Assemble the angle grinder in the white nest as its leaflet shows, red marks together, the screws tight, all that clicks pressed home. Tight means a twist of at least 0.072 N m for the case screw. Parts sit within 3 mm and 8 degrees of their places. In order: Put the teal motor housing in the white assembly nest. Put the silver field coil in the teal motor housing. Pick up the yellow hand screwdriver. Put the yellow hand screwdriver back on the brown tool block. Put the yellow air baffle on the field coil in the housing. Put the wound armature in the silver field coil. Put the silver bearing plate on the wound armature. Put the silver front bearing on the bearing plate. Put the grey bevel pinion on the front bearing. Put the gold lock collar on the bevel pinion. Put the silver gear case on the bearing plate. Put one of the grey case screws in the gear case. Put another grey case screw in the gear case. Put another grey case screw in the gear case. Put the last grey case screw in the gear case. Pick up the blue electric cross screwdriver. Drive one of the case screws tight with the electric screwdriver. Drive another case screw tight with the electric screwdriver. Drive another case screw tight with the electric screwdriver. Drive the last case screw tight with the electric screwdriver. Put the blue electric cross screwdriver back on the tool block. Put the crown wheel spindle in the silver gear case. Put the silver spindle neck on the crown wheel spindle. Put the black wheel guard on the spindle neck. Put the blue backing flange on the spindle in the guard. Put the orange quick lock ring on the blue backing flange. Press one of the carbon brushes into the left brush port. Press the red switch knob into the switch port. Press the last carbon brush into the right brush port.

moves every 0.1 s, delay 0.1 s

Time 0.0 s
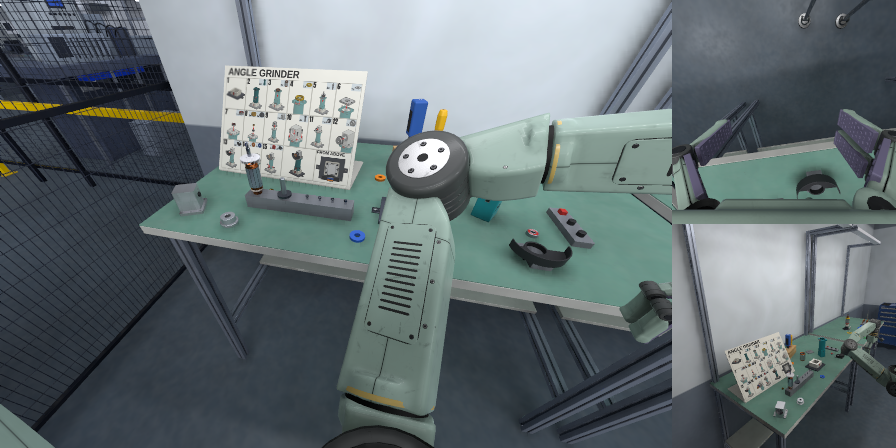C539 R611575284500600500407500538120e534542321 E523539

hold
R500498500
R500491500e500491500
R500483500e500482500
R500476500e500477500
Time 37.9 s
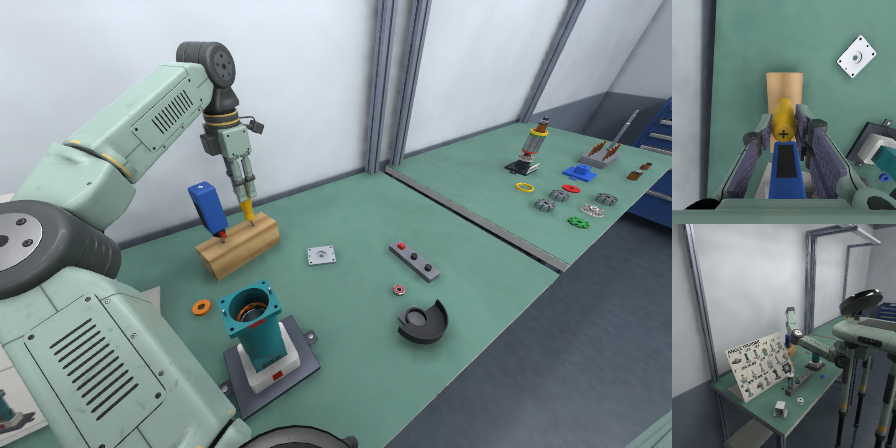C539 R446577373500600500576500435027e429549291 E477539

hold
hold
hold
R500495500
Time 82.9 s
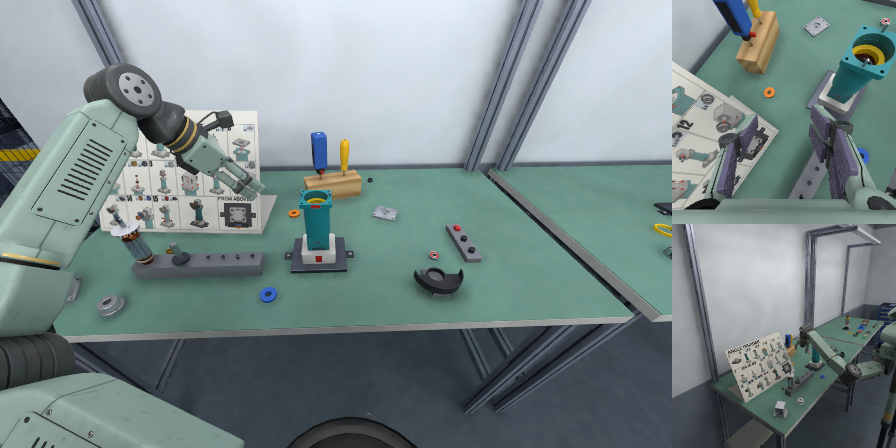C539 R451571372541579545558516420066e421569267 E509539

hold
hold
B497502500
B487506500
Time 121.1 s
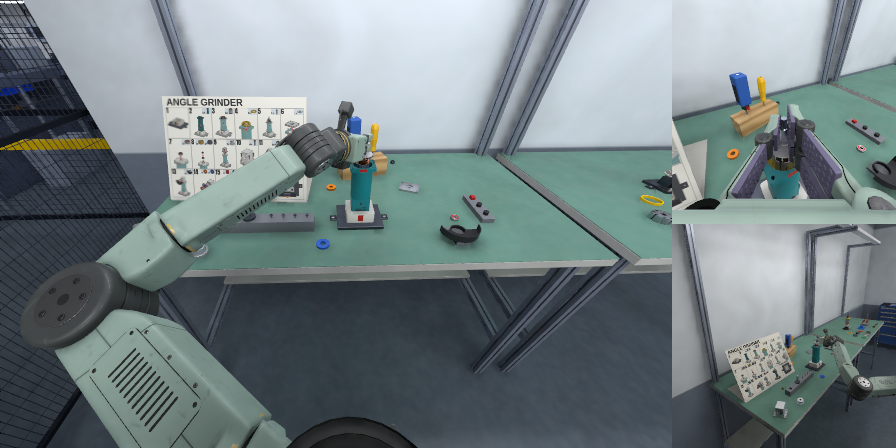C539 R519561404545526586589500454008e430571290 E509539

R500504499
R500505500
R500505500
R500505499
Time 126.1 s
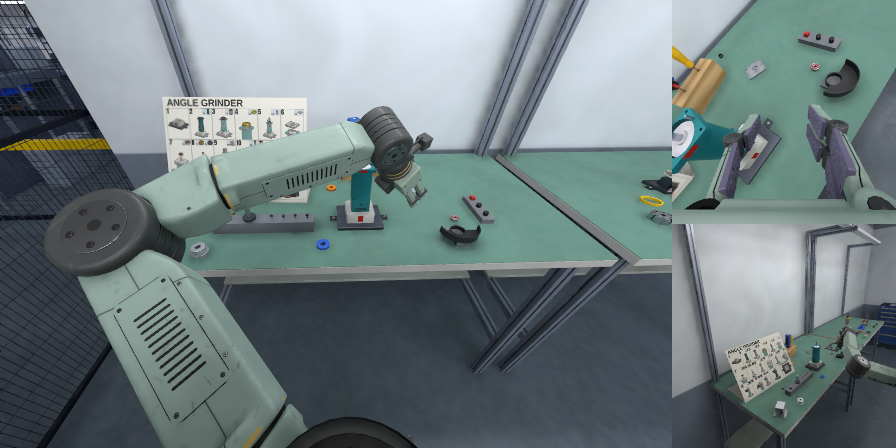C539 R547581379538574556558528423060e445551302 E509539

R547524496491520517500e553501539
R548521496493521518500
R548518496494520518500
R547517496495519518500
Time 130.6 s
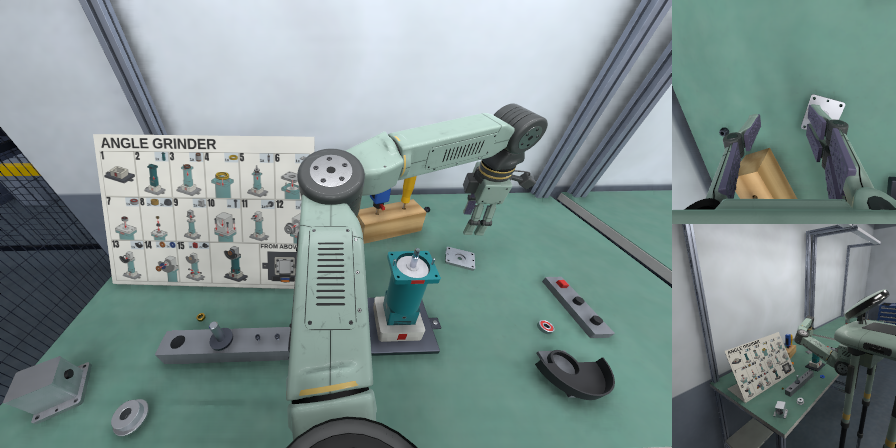C539 R589599374509598516485517403060e501551329 E509539

R491515478492512506500
R490518477491512506500
R491515480492510506500
R493511484494508505500
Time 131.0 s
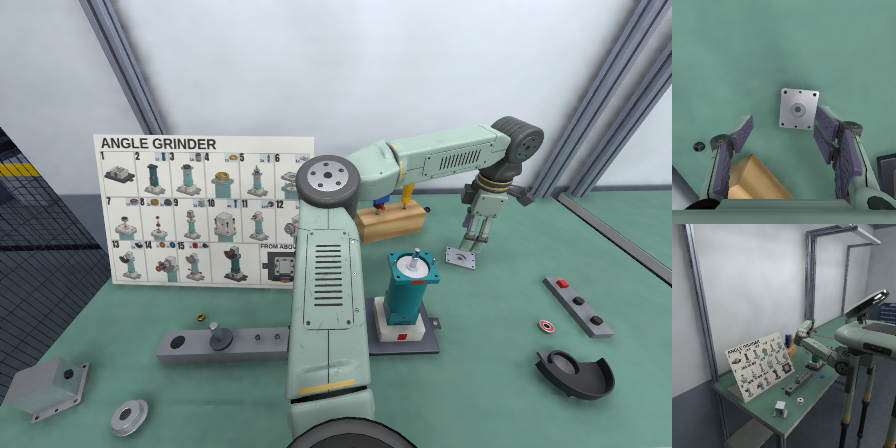C539 R585605365503600504470505405078e500554330 E509539

R497506491496505502500
hold
hold
hold
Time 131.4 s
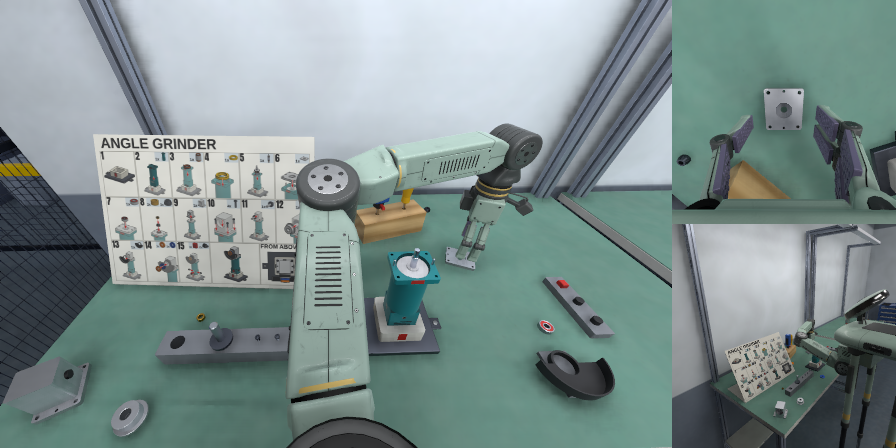C539 R584607362500600500464500407078e500555331 E509539

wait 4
R500499499
hold
R500500500
hold
R500507500
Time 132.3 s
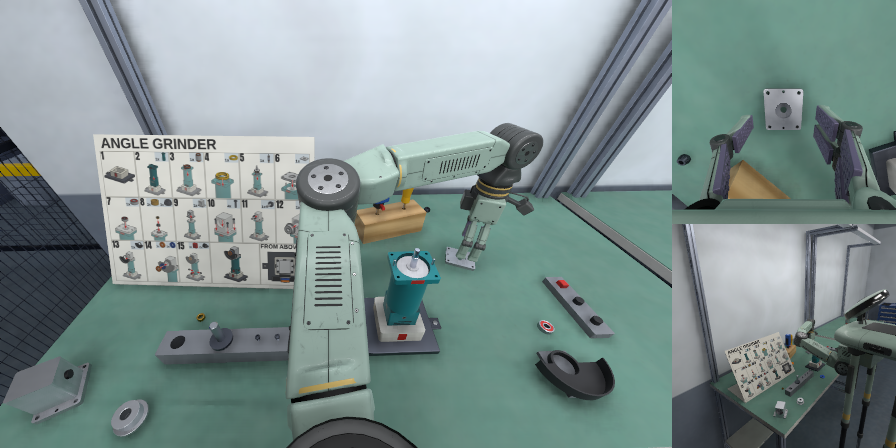C539 R584607362500600500464500407078e500555331 E509539

R500518501
R500524501
R500524500501500500500
R499517500
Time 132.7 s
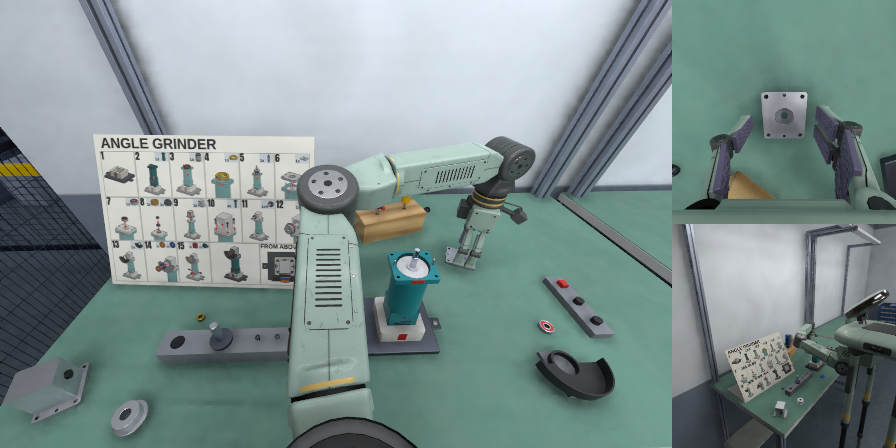C539 R584615362500600500464500407078e500558331 E509539

R499507500
hold
hold
R501500500500500500460
R501500500500500500460
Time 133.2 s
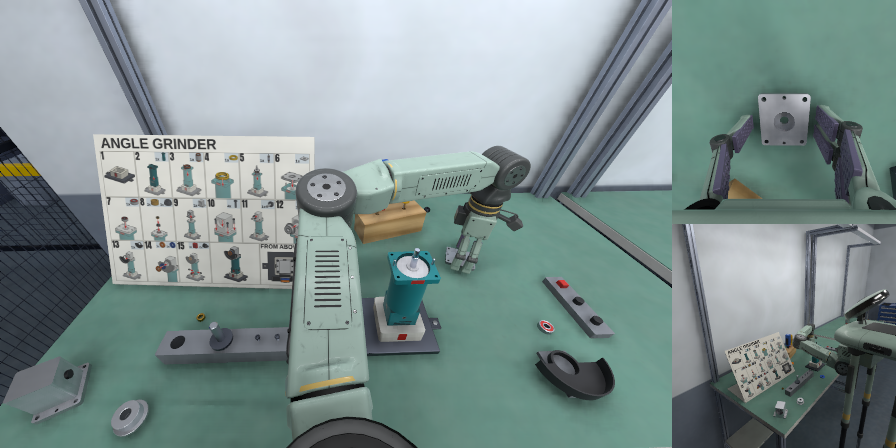C539 R584618362500600501464501407078e499560332 E509539

R500500500500500500460
R500500500500500500460
R500500500500500500460
R500500500500500500490
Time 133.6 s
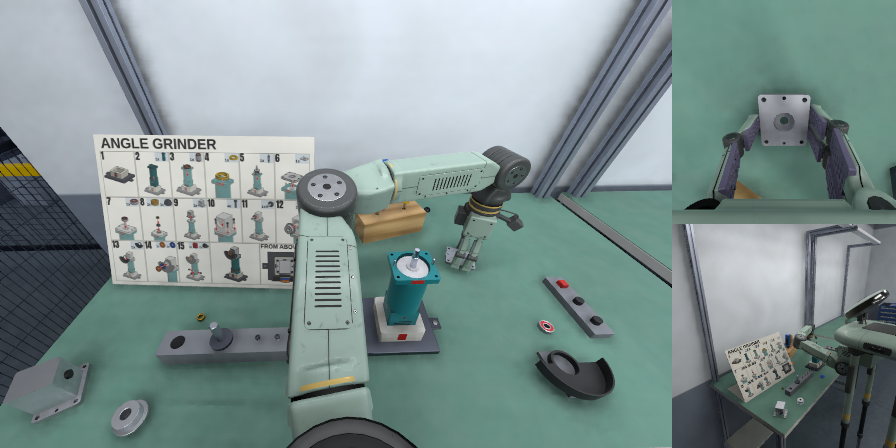C539 R584618362500600500464501407060e499560332 E509539

R500500500500500500490
R500500500500500500490
hold
hold
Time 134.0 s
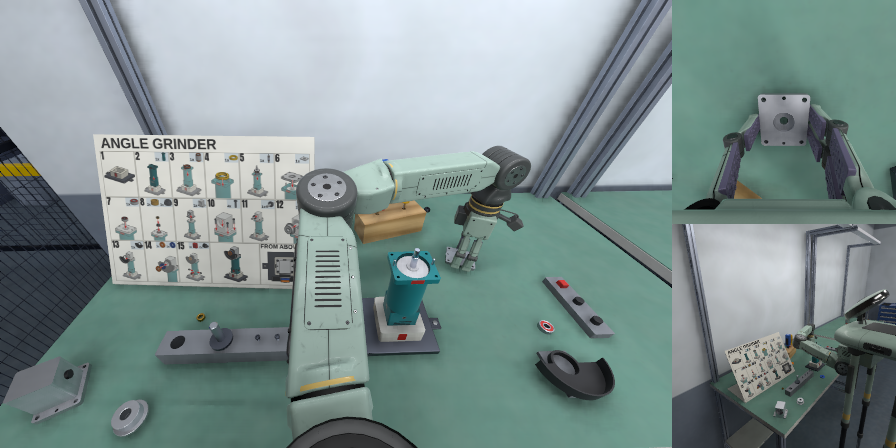C539 R584618362500600501464501407059e499560332 E509539

R500494500
R500484500
R498476497499499500500
R494472493499497500500
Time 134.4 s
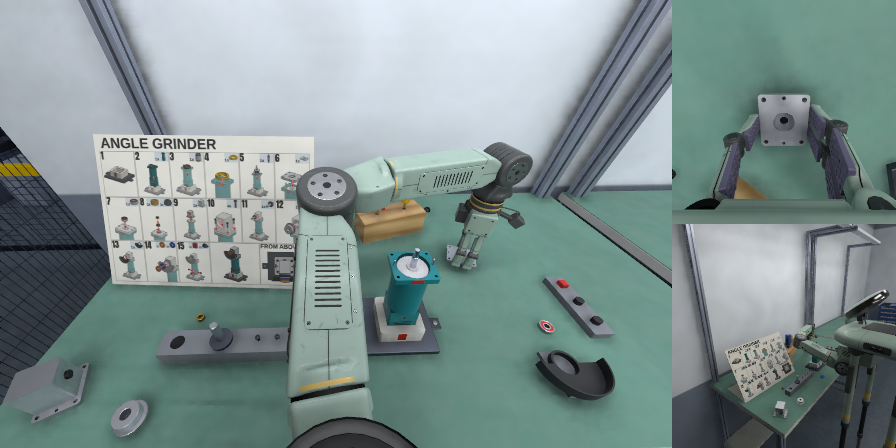C539 R584614362500600500464500407059e499557331 E509539

R489469489498495499500
R483464483497493498500
R477461478496491497500
R473457475494490496500
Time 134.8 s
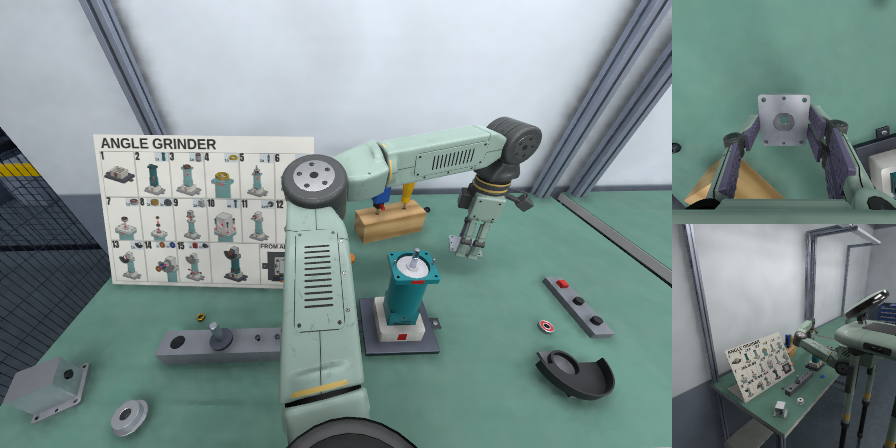C539 R580602357502600498471499404059e494552329 E509539

R472456475493491496500
R470456475493491496500
R470457475494492497500
R469456475495493497500
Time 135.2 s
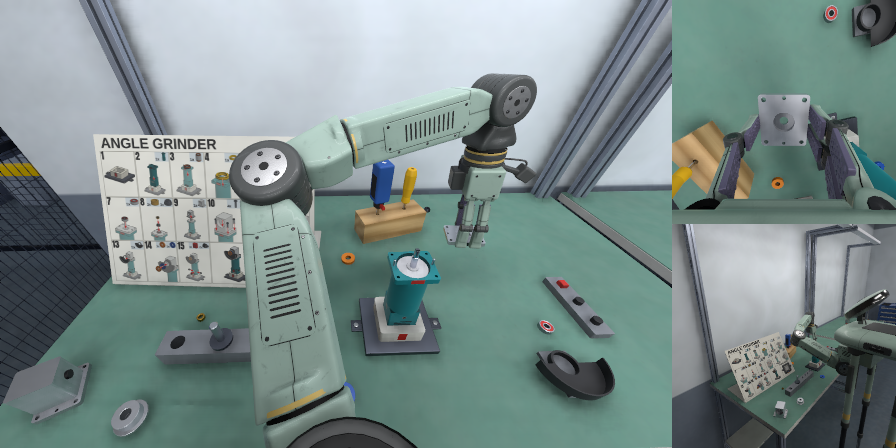C539 R568583346510599491484493401059e480545322 E509539

R467459474496493499500
R465463473497494500500
R463468469499495502500
R461475466502495505500
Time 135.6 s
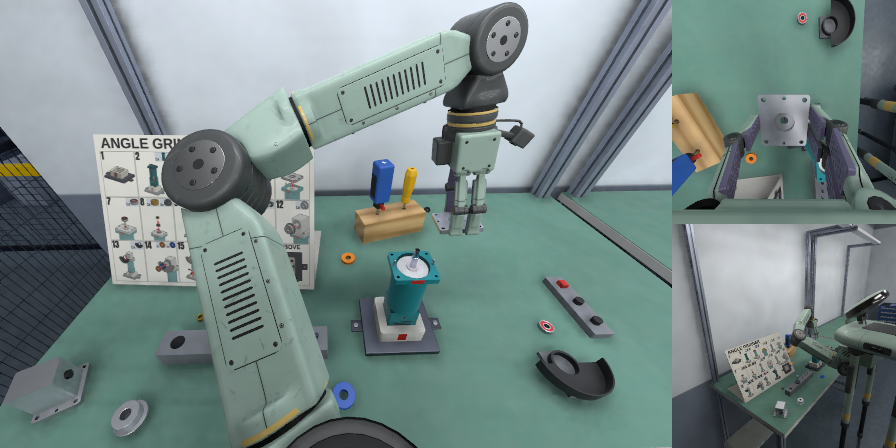C539 R554565335514598488494489401059e467539313 E509539

R462484465505495507500
R466495467506495509500
R474505475505497508500
R484511484504498506500
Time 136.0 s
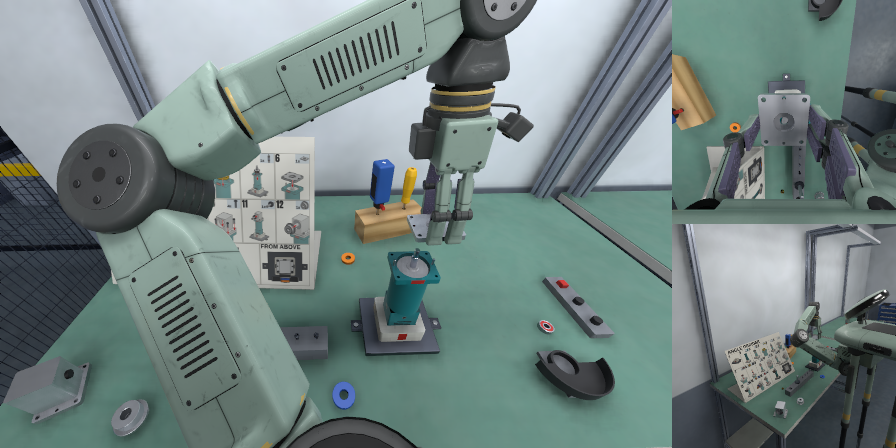C539 R539558320506600496503496400059e455533300 E509539

R492510492
hold
R500501500500500500500
hold
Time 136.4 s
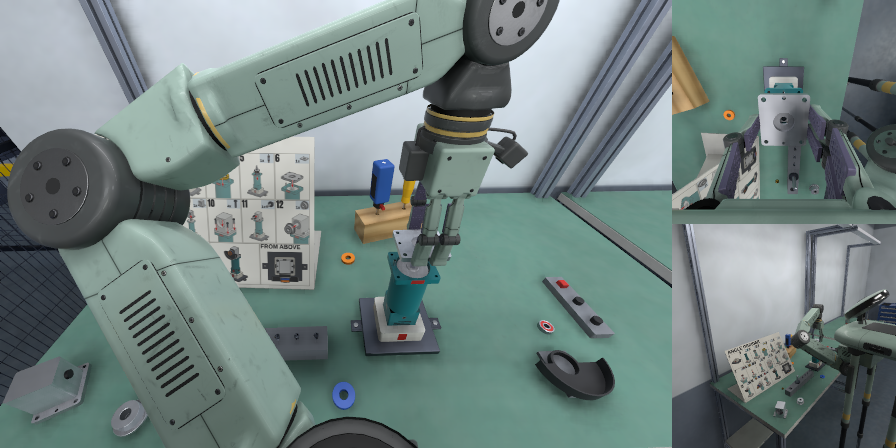C539 R534561315500600499505499400059e452533296 E509539

hold
R499500500
R499500500501500501500
R499501500
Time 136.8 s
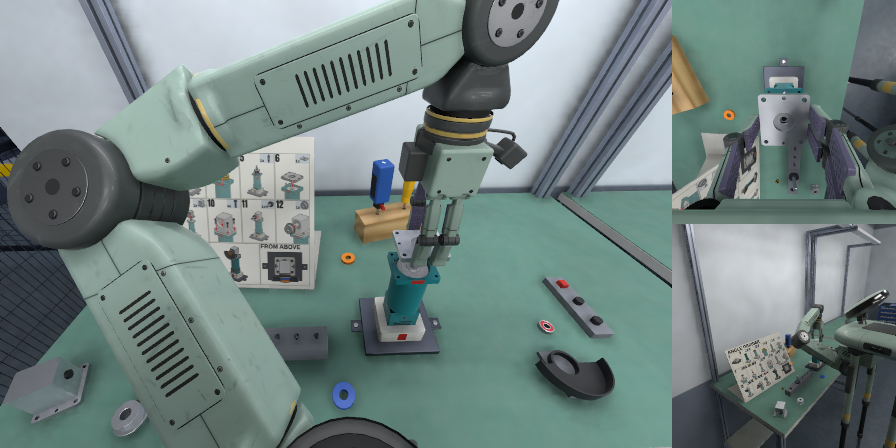C539 R534562315500600500505500400059e452533296 E509539

R500503499
R500505500
R500505500
R500505500
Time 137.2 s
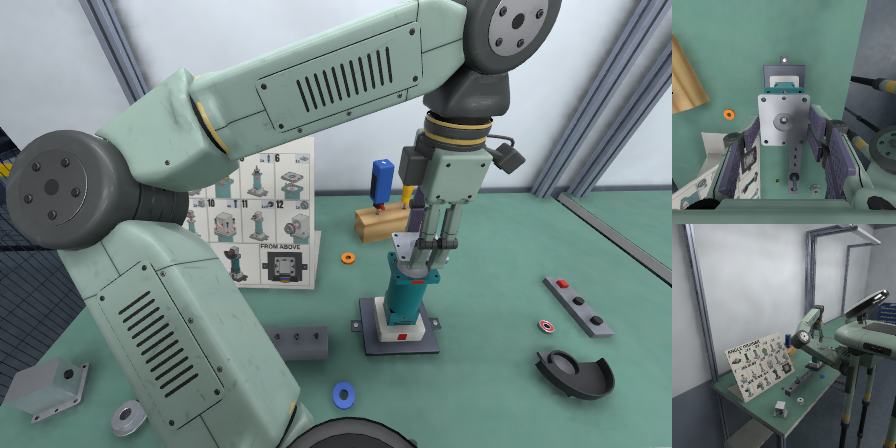C539 R534563315499600501505501400059e452533296 E509539

R500506500
R500506500
R500505500
R500505500
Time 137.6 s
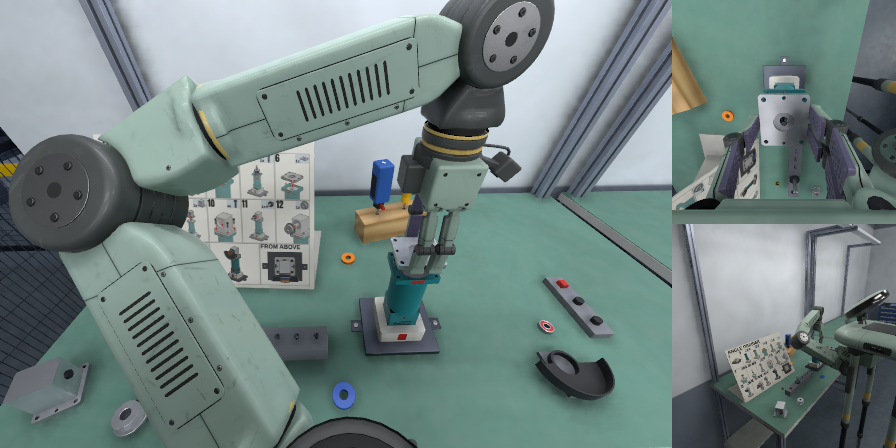C539 R534566315499600501505501400059e451534296 E509539

R500506500
R500506500
R500505500
R500505500
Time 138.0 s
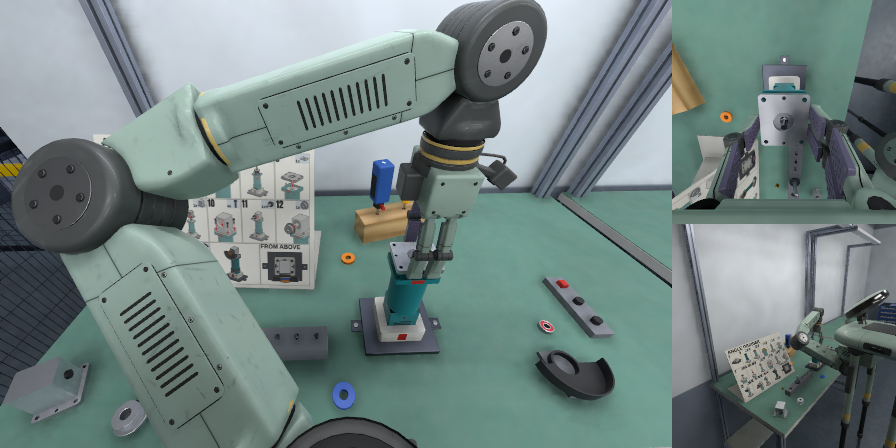C539 R534568315499600501505501400059e450535297 E509539

R500505500
R500505500
R500505500
R500505500
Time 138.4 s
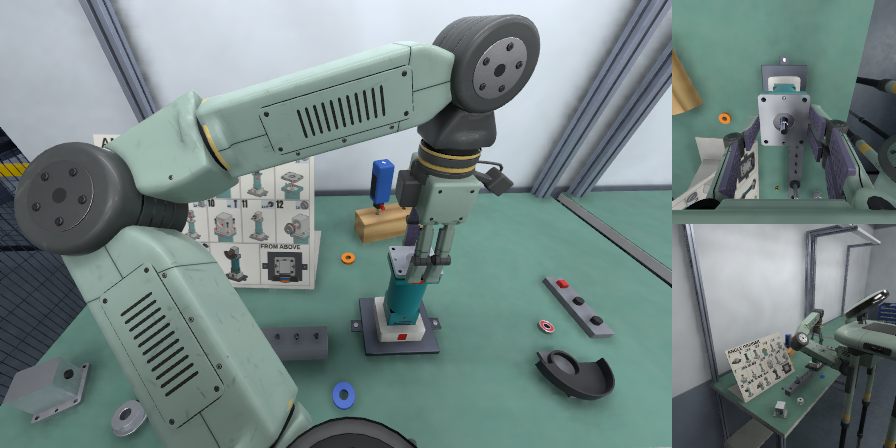C539 R534571315499600501505501400059e450536297 E509539

R500504500
hold
hold
R500500500500500500500
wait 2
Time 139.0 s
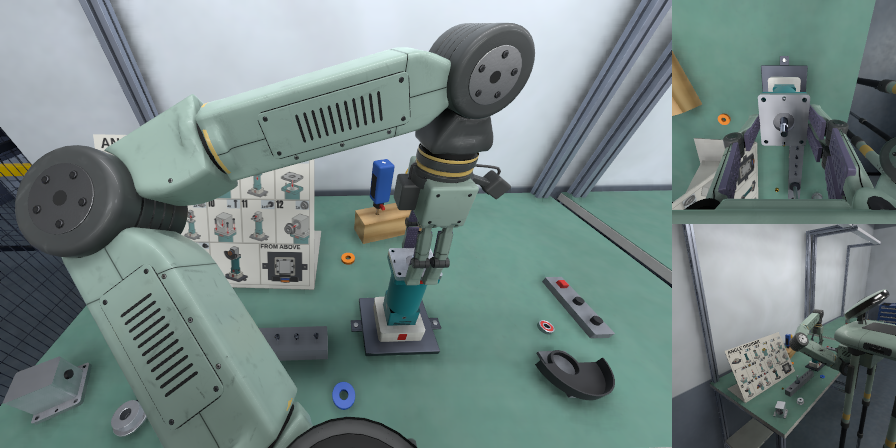C539 R534572315500600500505501400059e449537297 E509539

hold
R500500500500500500515
hold
hold
hold
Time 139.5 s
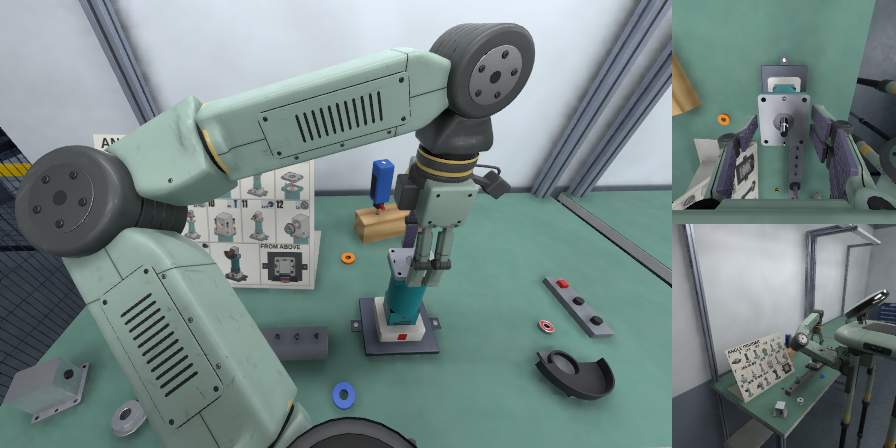C539 R534572315500600500505500400071e449537297 E509539

R500497500
R500488500
R501481500
R504480501
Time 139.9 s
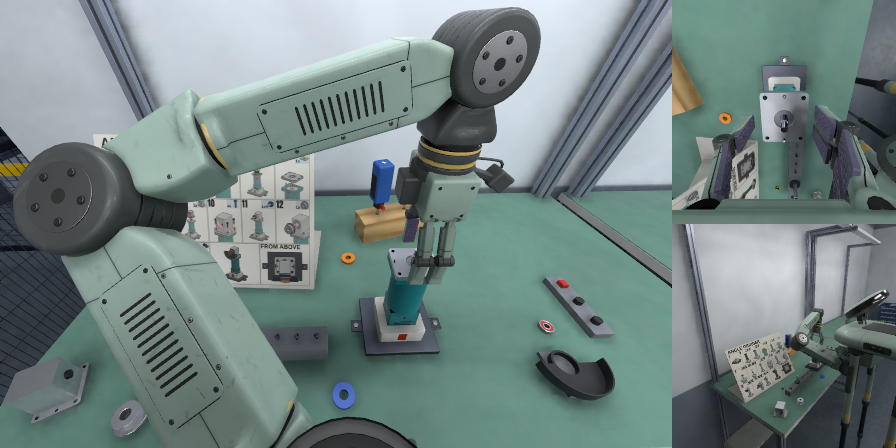C539 R534568315500600501505501400074e450536297 E509539

R509484503498500499500
R517492508497500498500
R523500513496501496500e517509523
R528505517495502493500e519520532
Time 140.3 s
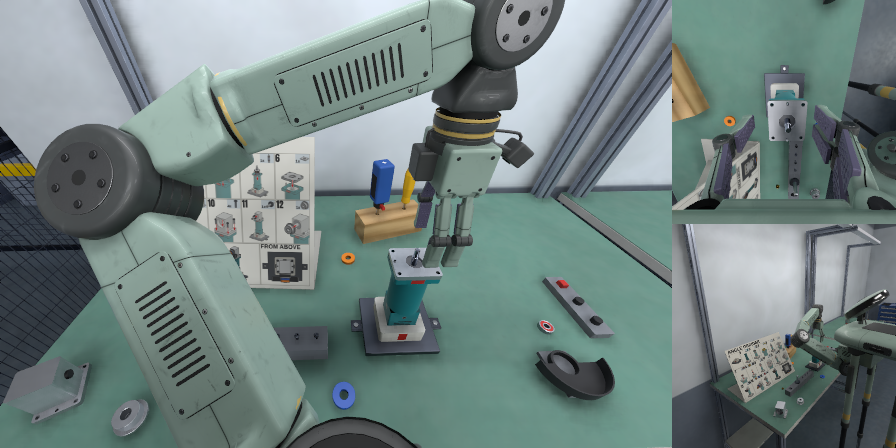C539 R541563318503600497504496400074e456534302 E509539

R530508521495503492500e519520530
R528515527498505494500
R525523533501506497500
R523532537504504502500
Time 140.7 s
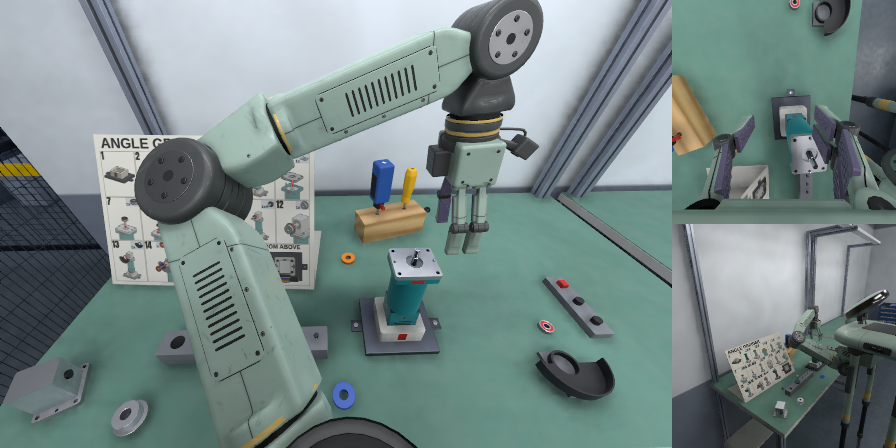C539 R551568328511599492498492400074e463541311 E509539

R520537535507502506500
R517535530507500508500
R512526523506500507500
R507515514504500504500
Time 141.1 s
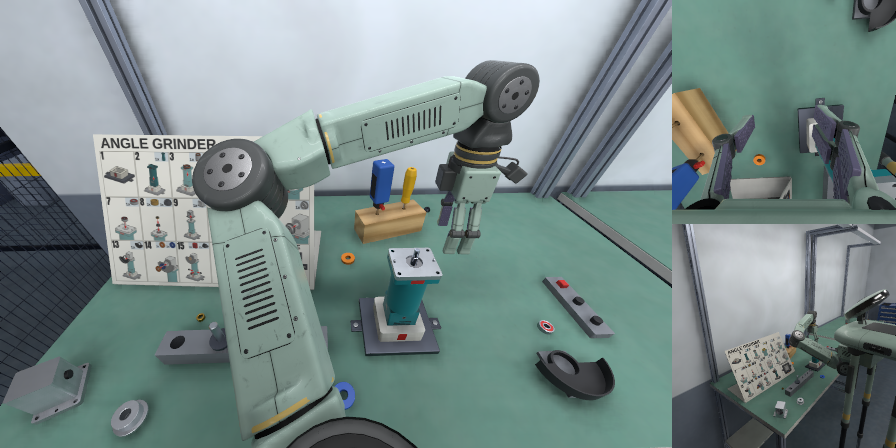C539 R559582342501600498496498400074e473544319 E509539

hold
hold
hold
hold
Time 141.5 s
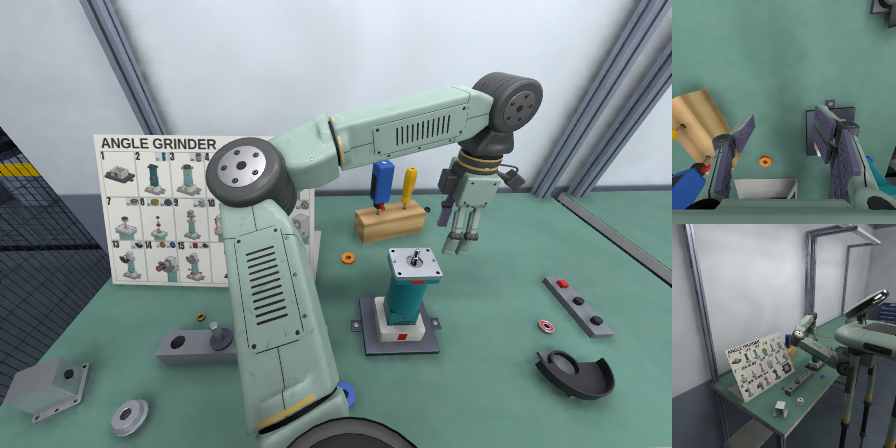C539 R560585344499600500496500400074e476544320 E509539

hold
B497498500
B488494500
B477488500
B466481500
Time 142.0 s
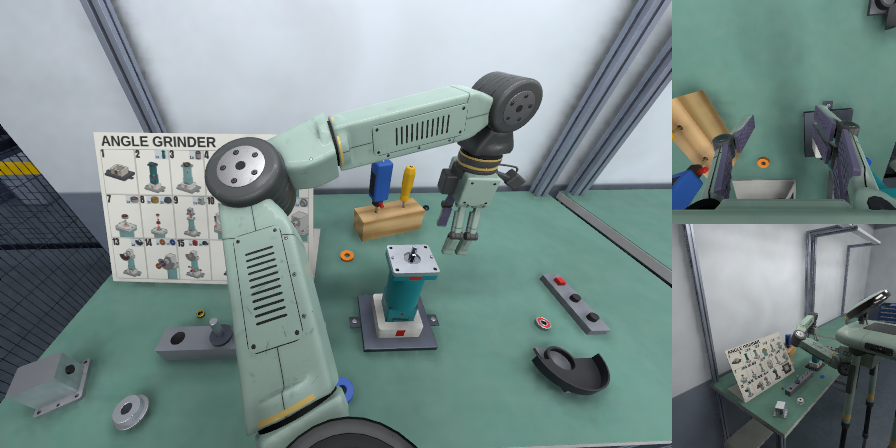C539 R560585344499600500496500400074e476544321 E509539

R501499498 B457476500
B451473500
B446471500
B444470500
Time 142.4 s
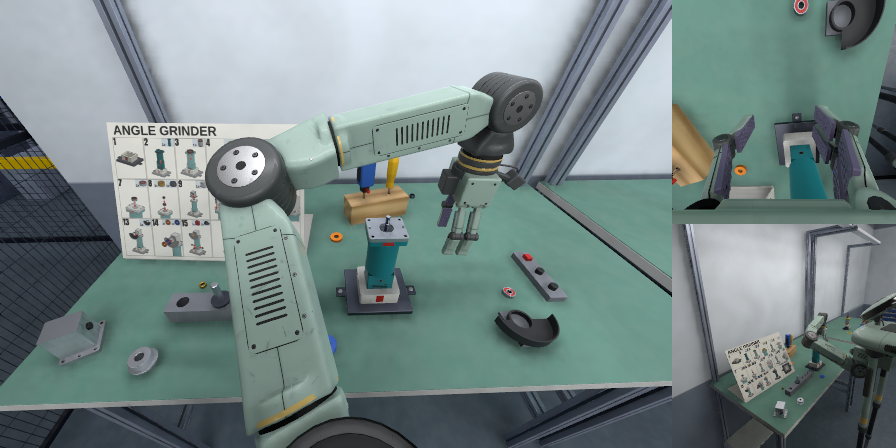C539 R561585344499600500496500400074e475544323 E509539

B446470500
B449472500
B455475500
B463480500
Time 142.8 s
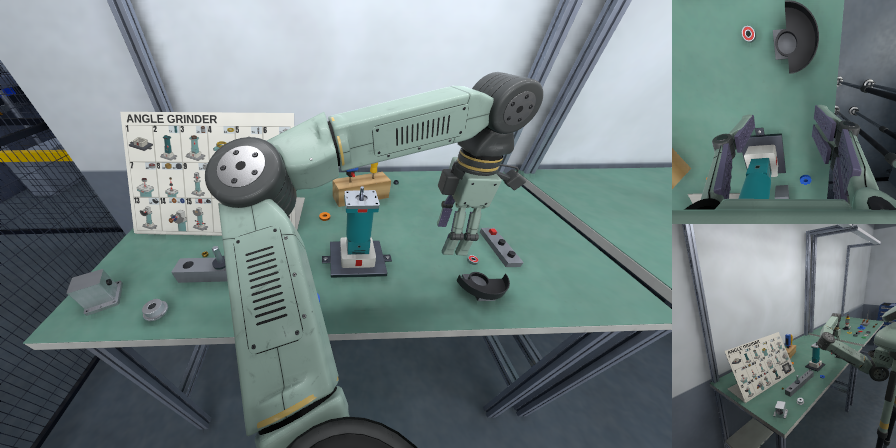C539 R560585344499600501496500400074e475544323 E509539

B473485501
B484491500
hold
hold
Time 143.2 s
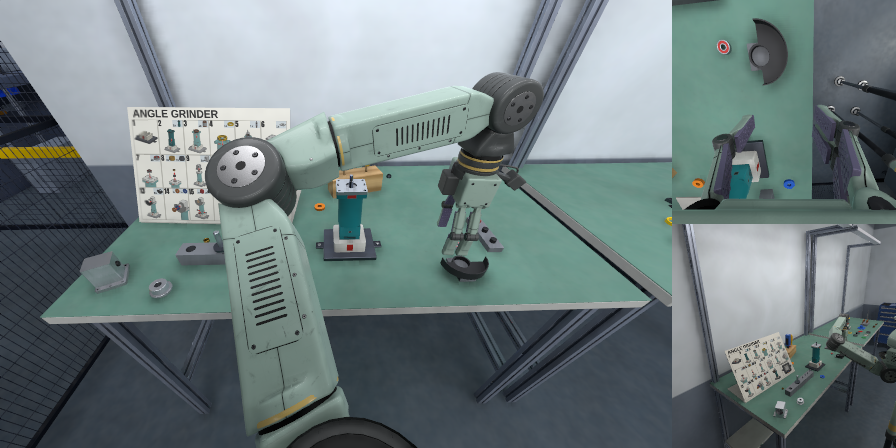C539 R560585344499600501496501400074e476544321 E509539

hold
hold
hold
hold
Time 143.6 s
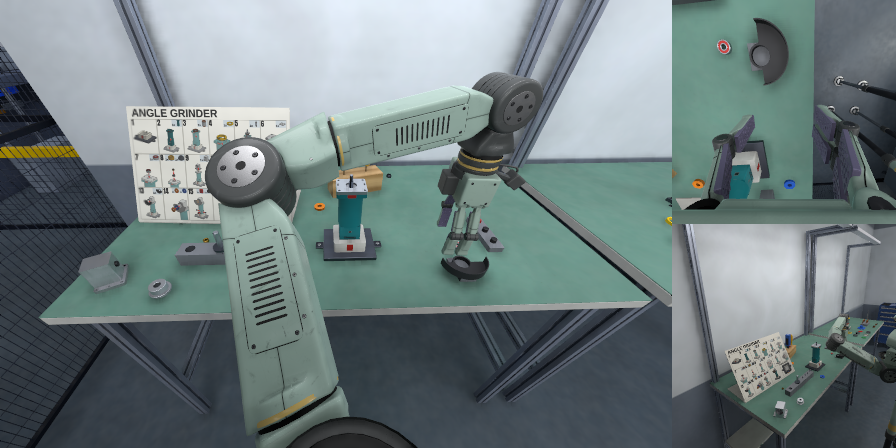C539 R560585344499600500496500400074e476544320 E509539

hold
R508504508500501500470
R517511518500502500500
R526520527500502500500
R530525531500502500500
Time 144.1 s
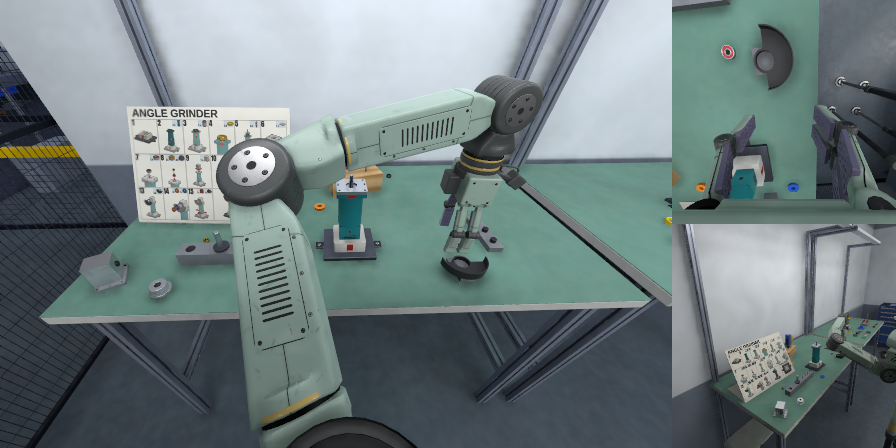C539 R564587348499600500494500400070e480545322 E509539

R532526533500503499500
R533527534500504499500
R530525531501503499500
R526521527501502499500
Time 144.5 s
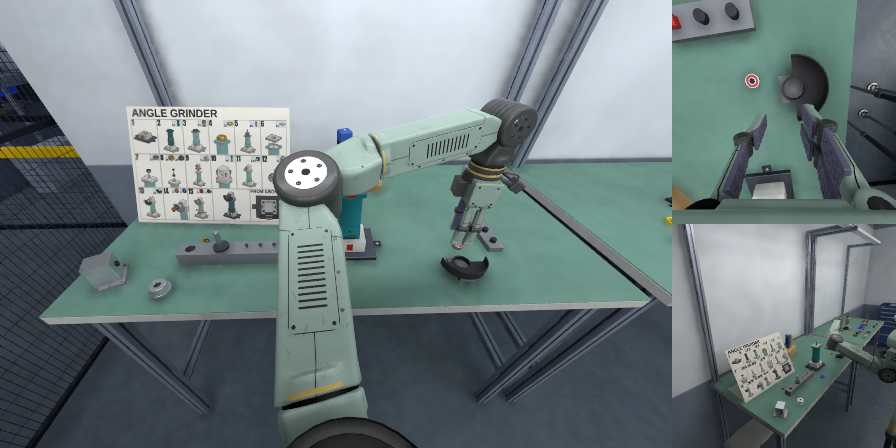C539 R577598363499600499490499400044e495552329 E509539

R521517523501502499500
R516514517
R509507510501501500500
R503502503
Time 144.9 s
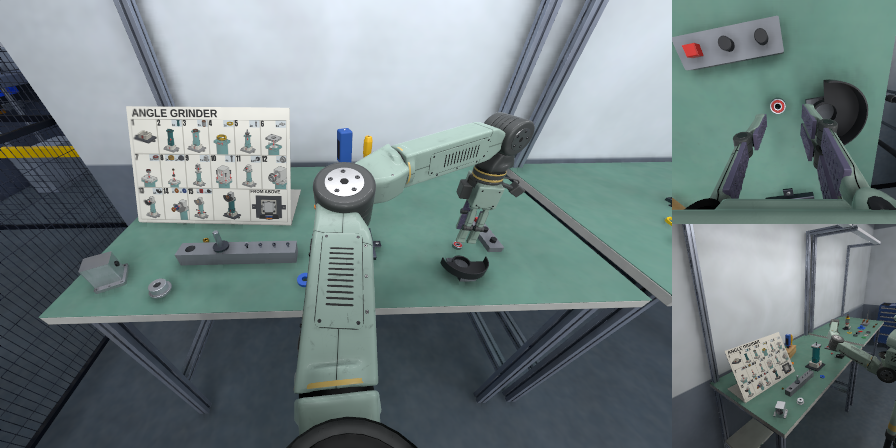C539 R586606373500600499488499401044e507558332 E509539

hold
hold
hold
hold
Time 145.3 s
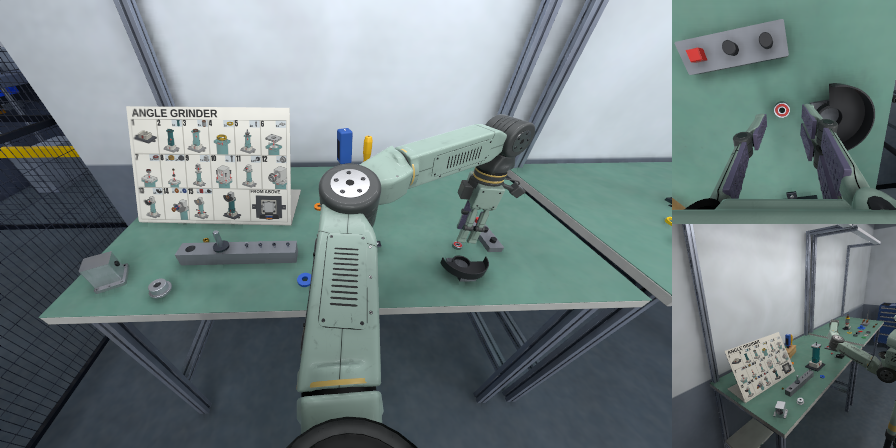C539 R587606373500600500487500401044e508558332 E509539

R500499501
hold
hold
hold
R499512501
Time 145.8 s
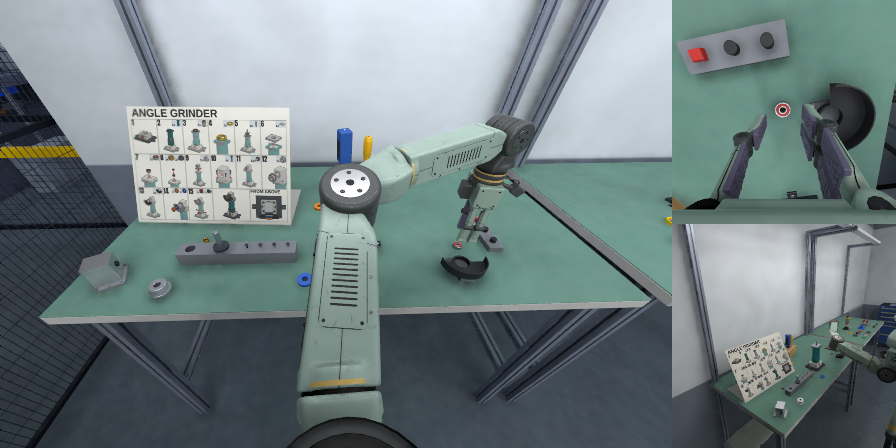C539 R587606374500600500487500401044e508558332 E509539

R499523502501500499500
R500526502
R500520500
R500512499
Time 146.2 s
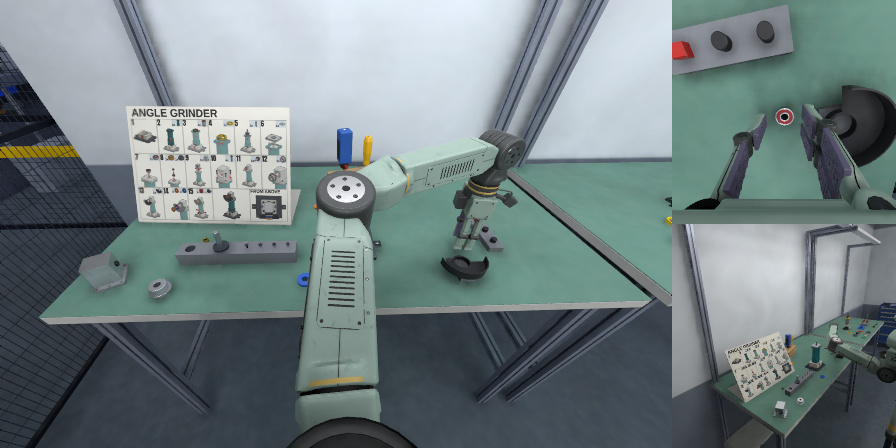C539 R587615374500600500487500401044e507561333 E509539

hold
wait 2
R500499500500500500460
R500500500500500500460
R500500500500500500460
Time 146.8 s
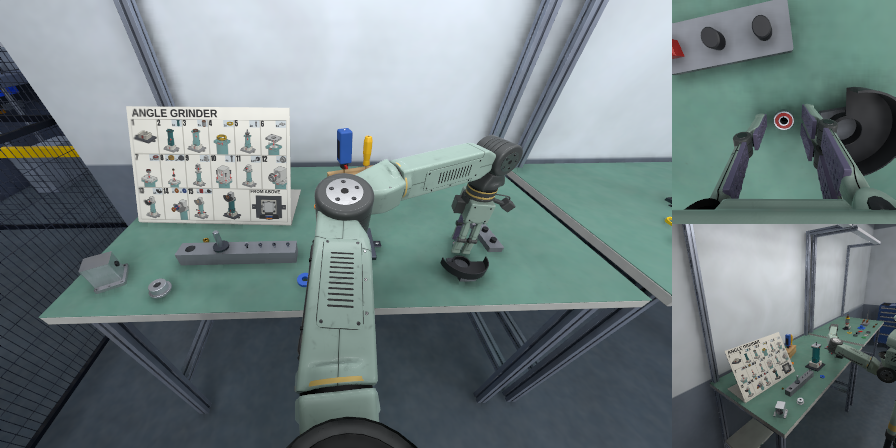C539 R587617374501600501487501401044e506563333 E509539

R500500500500500500460
hold
hold
hold
